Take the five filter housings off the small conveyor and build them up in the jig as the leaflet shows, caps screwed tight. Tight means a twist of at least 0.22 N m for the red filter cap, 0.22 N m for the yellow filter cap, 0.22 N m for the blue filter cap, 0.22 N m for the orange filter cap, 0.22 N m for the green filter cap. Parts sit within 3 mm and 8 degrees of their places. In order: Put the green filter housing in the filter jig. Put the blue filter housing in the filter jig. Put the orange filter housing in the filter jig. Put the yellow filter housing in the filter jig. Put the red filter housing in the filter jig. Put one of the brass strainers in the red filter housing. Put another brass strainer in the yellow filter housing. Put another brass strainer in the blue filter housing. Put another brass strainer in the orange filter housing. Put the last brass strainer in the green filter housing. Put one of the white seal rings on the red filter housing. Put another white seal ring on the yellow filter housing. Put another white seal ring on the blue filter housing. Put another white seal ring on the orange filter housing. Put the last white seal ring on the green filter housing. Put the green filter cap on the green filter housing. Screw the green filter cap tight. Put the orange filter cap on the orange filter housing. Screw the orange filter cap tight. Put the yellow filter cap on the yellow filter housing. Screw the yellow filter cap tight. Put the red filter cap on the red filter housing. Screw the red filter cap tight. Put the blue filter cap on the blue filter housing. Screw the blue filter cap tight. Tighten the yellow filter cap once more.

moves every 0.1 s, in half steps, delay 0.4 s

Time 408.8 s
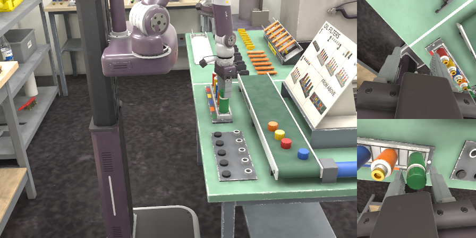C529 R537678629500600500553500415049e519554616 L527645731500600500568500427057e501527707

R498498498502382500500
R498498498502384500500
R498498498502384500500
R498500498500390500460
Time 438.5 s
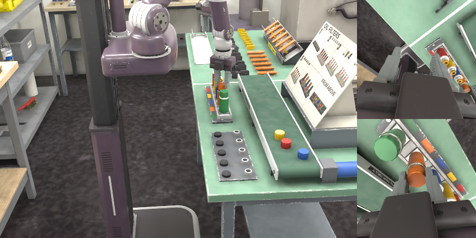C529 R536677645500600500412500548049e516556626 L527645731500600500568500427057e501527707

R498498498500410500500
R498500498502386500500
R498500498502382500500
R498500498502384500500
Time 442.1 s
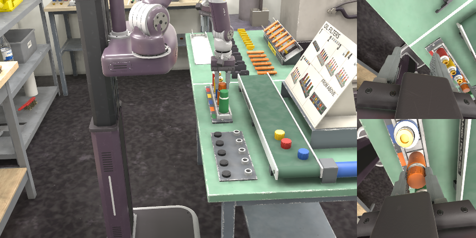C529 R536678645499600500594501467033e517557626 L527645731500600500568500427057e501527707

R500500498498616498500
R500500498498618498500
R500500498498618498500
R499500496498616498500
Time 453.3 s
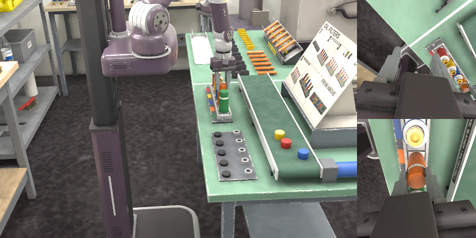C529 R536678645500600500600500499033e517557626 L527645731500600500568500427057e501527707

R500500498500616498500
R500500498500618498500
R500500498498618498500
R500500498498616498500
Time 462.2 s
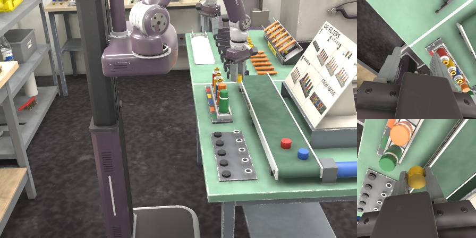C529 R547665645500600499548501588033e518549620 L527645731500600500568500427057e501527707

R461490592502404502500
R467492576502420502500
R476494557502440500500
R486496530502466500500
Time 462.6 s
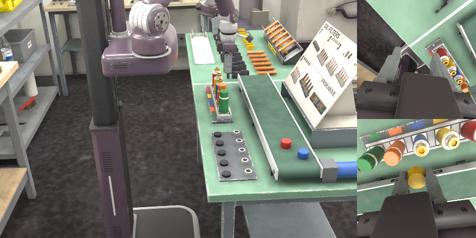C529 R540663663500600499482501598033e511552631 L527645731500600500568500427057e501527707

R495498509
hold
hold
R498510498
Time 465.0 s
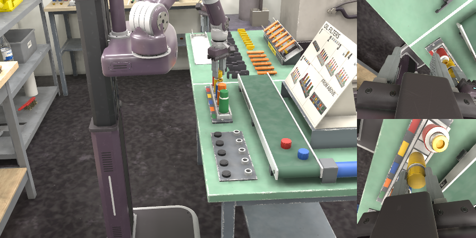C529 R534677679500600500592500540033e510567640 L527645731500600500568500427057e502527707

R501504496500622500500
R500504498498622498500
R500504498498622498500
R501504496498622500500
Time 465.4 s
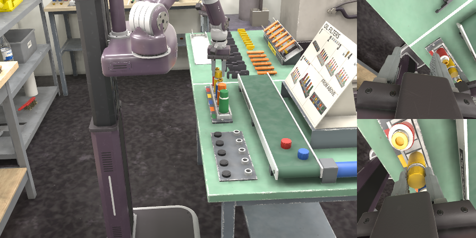C529 R534677678500600500594500465033e510567640 L527645731500600500568500427057e502527707

R499504496500622500500
R499504496498622498500
R499504496498622498500
R499504496498622500500
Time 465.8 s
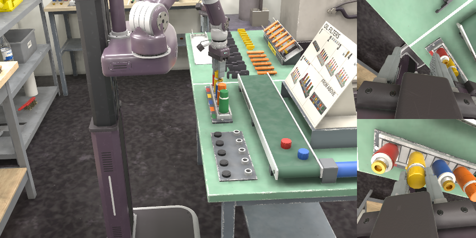C529 R534677679500600500521500402033e510568640 L527645731500600500568500427057e502527707

R499504496498620500500
R499504496498622500500
R499504496498622500500
R499504496500622500500
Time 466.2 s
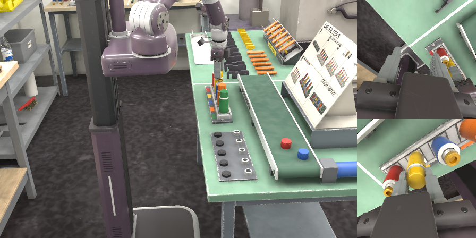C529 R534678678500600500447500415033e510567640 L527645731500600500568500427057e502527707

R499504496500614498500
R498504498498572500500
R499504496498528500500
hold
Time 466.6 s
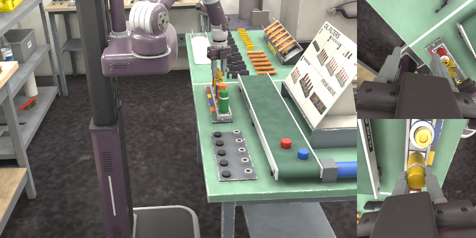C529 R534678679500600500401500487033e510568640 L527645731500600500568500427057e502527707

hold
R499504496500500500516
hold
R498502498
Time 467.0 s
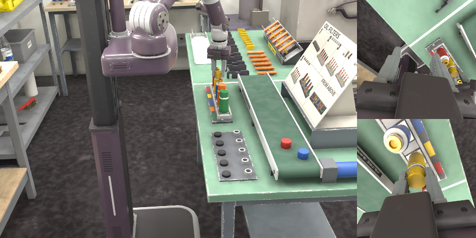C529 R534678679500600500405500530033e510568640 L527645731500600500568500427057e501527707

hold
R496496497500492500500
R496496497500452500500
R498496498500410500500
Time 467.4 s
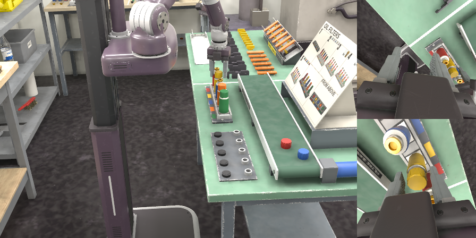C529 R535679678500600500405500530049e510568640 L527645731500600500568500427057e501527707

R500496498502388500500
R500498498502384502500
R498498498500384502500
R498496498500384500500
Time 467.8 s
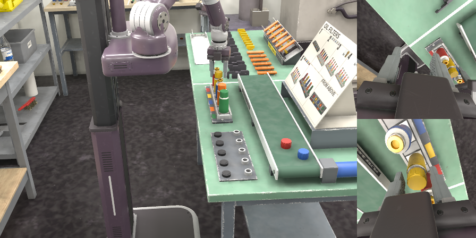C529 R534678678500600500400500497049e510568640 L527645731500600500568500427057e501527707

R498496498502382500500
R496498497502382502500
R498498498500384502500
R498498498500384500500
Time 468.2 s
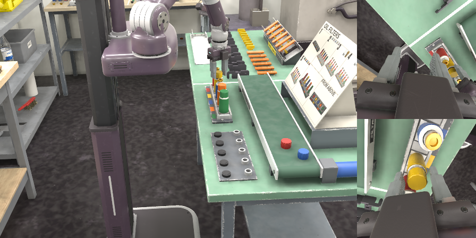C529 R535678678500600500429500430049e510568640 L527645731500600500568500427057e501527707

R498498498502384500500
R498498498502382500500
R498498498500382500500
R498498498500384500500
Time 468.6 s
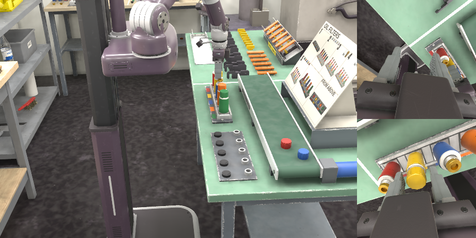C529 R535678678500600500506500400049e510568640 L527645731500600500568500427057e501527707

R498500498500384502500
R498500498500384502500
R498498498500384500500
R498496498502384500500
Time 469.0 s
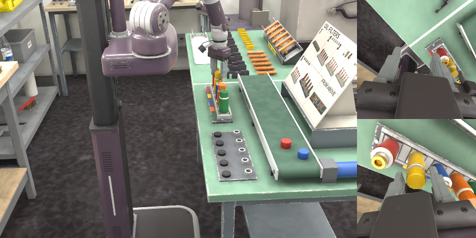C529 R534678678500600500580500440049e510567640 L527645731500600500568500427057e501527707

R496498497502382500500
R498498498500382500500
R498498498500384500500
R498498500502392500460
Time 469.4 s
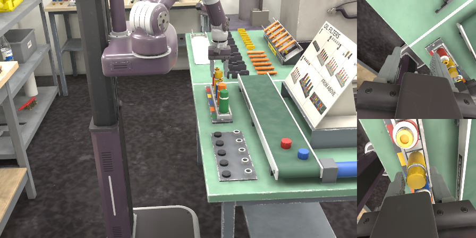C529 R535678678500600500598500520049e510568640 L527645731500600500568500427057e501527707

R498498498502430500460
R498498498500474500460
R498498498500496500490
R498498498500508500490
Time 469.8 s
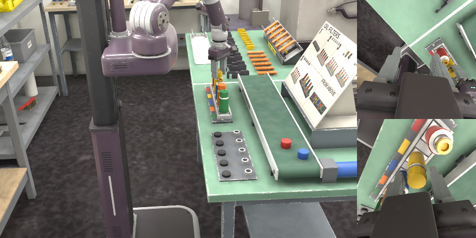C529 R534678678500600500549500587049e510568640 L527645731500600500568500427057e501527707

R498498498500548500490
R498500498498592500500
R498500498498614500500
R498500498498616498500
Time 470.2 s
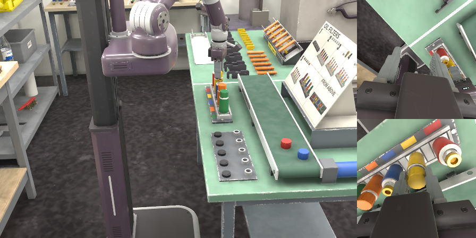C529 R534678678500600500530500595033e510568640 L527645731500600500568500427057e501527707

R498500498498616498500
R498500498500616500500
R498502498500618500500
R498502498500618498500
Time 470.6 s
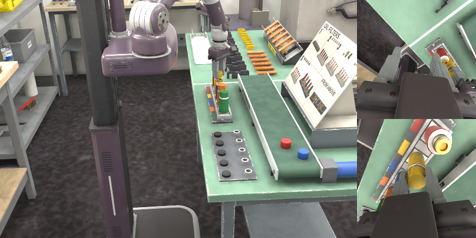C529 R534678678500600500582500557033e510568640 L527645731500600500568500427057e501527707

R498502498498616498500
R500502498498616500500
R501502496498618498500
R499502496500618498500
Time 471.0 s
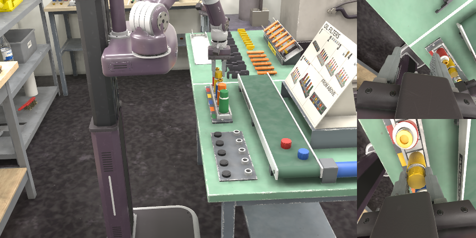C529 R534678678500600500597500475033e510568640 L527645731500600500568500427057e502527707

R499502496500616498500
R499502496498616500500
R498502498498618500500
R499502496498618500500
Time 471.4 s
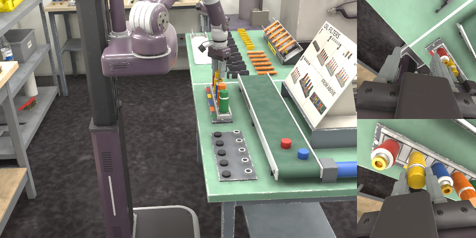C529 R534678679500600500535500406033e510568640 L527645731500600500568500427057e502527707

R499502496498616500500
R499502496498616500500
R499502496498616500500
R497502495498616500500
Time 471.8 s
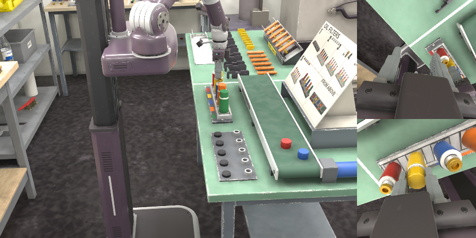C529 R534678679500600500462500408033e510568640 L527645731500600500568500427057e502527707

R497502495498618500500
R496502497498610500500
R496502497498568500500
R496502497500526500500
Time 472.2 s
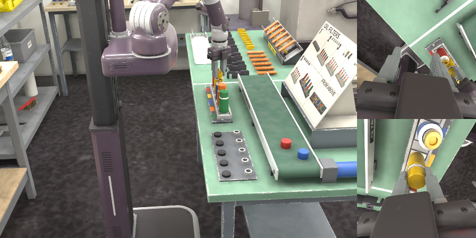C529 R535678679500600501405500468033e510568640 L527645731500600500568500427057e502527707

hold
hold
R498500498500498500516
hold
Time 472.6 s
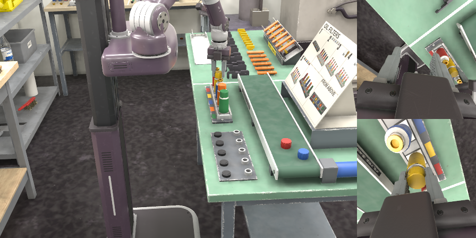C529 R534678679500600500404500529033e510568640 L527645731500600500568500427057e501527707

hold
hold
R498498498500492500500
R498498498500452502500
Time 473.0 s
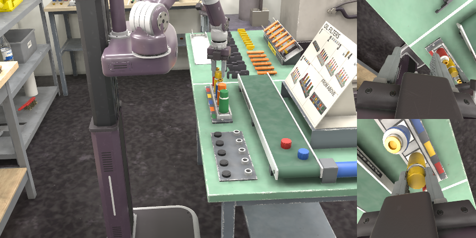C529 R534678678500600500405500530049e510568640 L527645731500600500568500427057e501527707

R498498498500410502500
R498498498502388500500
R496498497502384500500
R497498495500384500500
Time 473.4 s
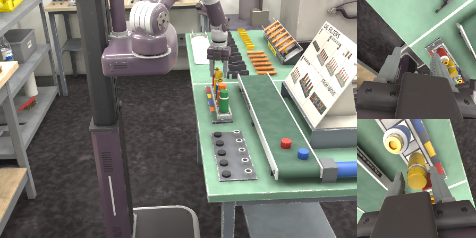C529 R535678678500600500403500524049e510568640 L527645731500600500568500427057e501527707

R498496498500382502500
R498496498502382502500
R498498498502384502500
R498498498500384500500
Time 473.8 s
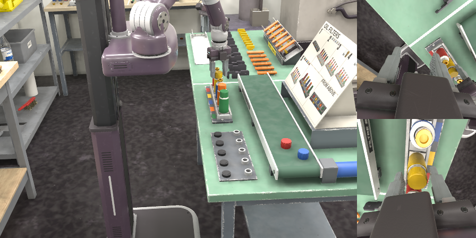C529 R534678678500600500415500447049e509568640 L527645731500600500568500427057e501527707

R498498498500384500500
R498498498502384500500
R498498498502382502500
R498498498500382500500
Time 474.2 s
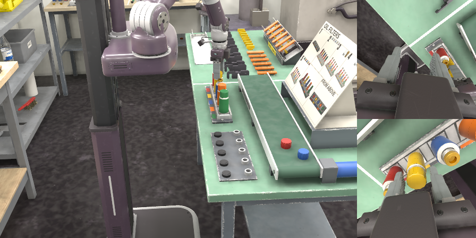C529 R534678678500600500485500401049e510568640 L527645731500600500568500427057e501527707

R498498498500384500500
R498498498500384500500
R498498498500384500500
R498500498500384500500
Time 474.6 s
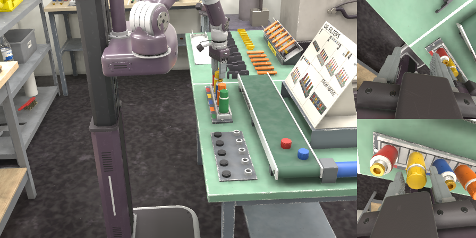C529 R534678678500600500565500424049e510568640 L527645731500600500568500427057e501527707

R498498498502384502500
R498498498502382502500
R498498498500382500500
R498498498500384500500
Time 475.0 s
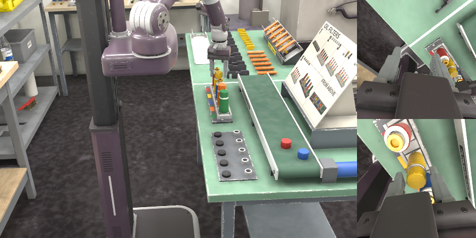C529 R534678678500600500600500510049e509568640 L527645731500600500568500427057e501527707

R498498500502392500460
R498498498502430500460
R498498498500474500466
hold
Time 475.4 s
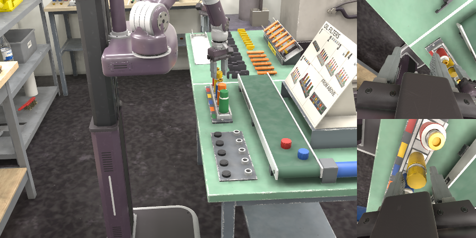C529 R534678678500600500566500575049e510568640 L527645731500600500568500427057e501527707

R498498498500508500500
R498498498500548498500
R499500496498592498500
R498500498498612500500
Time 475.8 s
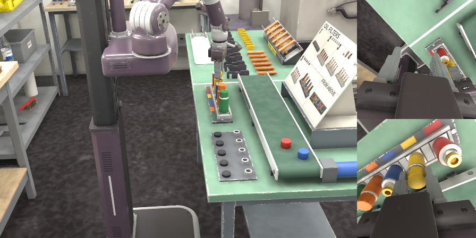C529 R534678679500600500530500595033e510568640 L527645731500600500568500427057e501527707

R498500498500616500500
R498500498500616500500
R498500498498616500500
R498500498498618500500
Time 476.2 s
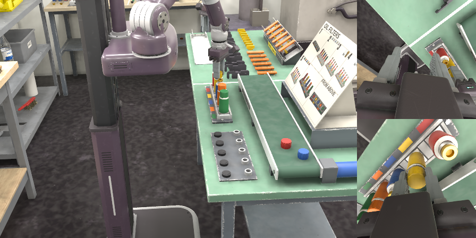C529 R534678678500600500568500573033e510568640 L527645731500600500568500427057e501527707

R498500498500618498500
R498502498500616498500
R500500498500616498500
R500500498498618498500
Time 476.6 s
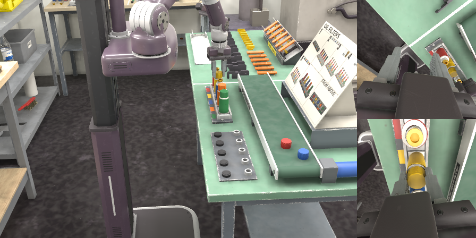C529 R534678678500600500600500497033e510568640 L527645731500600500568500427057e501527707

R500500498498618500500
R499502496498616498500
R499502496500616498500
R499502496500616498500
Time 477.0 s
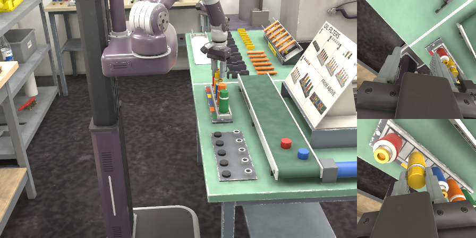C529 R534678679500600500554500416033e510568640 L527645731500600500568500427057e501527707

R499500496498618500500
R498500498498618500500
R499502496498616500500
R499502496498616500500
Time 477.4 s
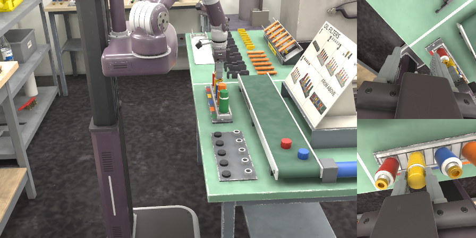C529 R534678679500600501472501404033e510568640 L527645731500600500568500427057e502527707

R497502495498618500500
R496502497498618500500
R496500497498608500500
R497500495500568500500
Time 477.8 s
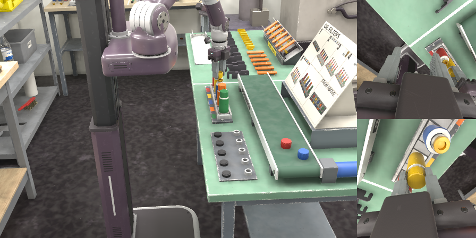C529 R535678679500600500414500448033e510568640 L527645731500600500568500427057e501527707

R497500495500526500500
hold
R498500498
R498500498500500500516
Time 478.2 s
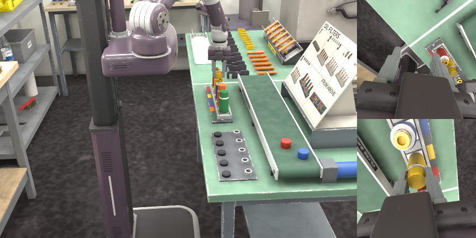C529 R535678679500600500403500525033e510568640 L527645731500600500568500427057e501527707

hold
R498500498
hold
R498498498500492500500
